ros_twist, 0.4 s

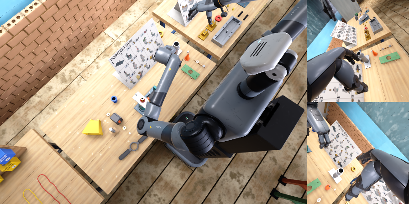R 430 -371 421, 0 -1 -100, 94 34 0, 96, tips 17 -13 122, 29 106 123, 6 107 125, -18 107 121. L 442 -125 298, 0 0 -100, -31 95 0, 76, tips 17 0 123, 28 -93 125, 6 -93 125, -13 -40 66. Base. Camera 152 380 1302, 19 -23 -96, -77 -64 0

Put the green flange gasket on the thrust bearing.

right_twist: {linear: {x: 0.000, y: 0.000, z: 0.000}, angular: {x: 0.00, y: 0.00, z: 0.00}}
right_gripper: {position: 0.096}
right_thumb: {thumb_x: 0.000, thumb_y: 0.000, thumb_z: 0.000}
right_index: {index_x: 0.000, index_y: 0.000, index_z: 0.000}
right_middle: {middle_x: 0.000, middle_y: 0.000, middle_z: 0.000}
right_ring: {ring_x: 0.000, ring_y: 0.000, ring_z: 0.000}
left_twist: {linear: {x: -0.125, y: -0.194, z: -0.060}, angular: {x: -0.01, y: 0.01, z: -0.41}}
left_gripper: {position: 0.076}
left_thumb: {thumb_x: 0.000, thumb_y: 0.000, thumb_z: 0.000}
left_index: {index_x: 0.000, index_y: 0.000, index_z: 0.000}
left_middle: {middle_x: 0.000, middle_y: 0.000, middle_z: 0.000}
left_ring: {ring_x: 0.000, ring_y: 0.000, ring_z: 0.000}
cmd_vel: {linear: {x: 0.000, y: 0.000}, angular: {z: 0.000}}
